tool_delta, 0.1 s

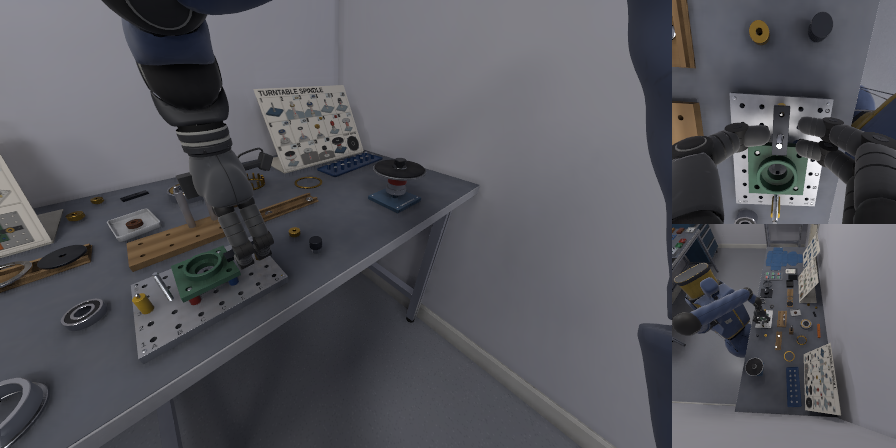R -164 263 307, 3 100 2, 64 -1 -77, 31, tips 0 -28 159, 15 25 160, -15 26 160. Base. Head -3 34. Camera 316, 0 56 83, 100 0 0

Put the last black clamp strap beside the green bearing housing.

R500500497t500500500i500500500m500501500 B500500500
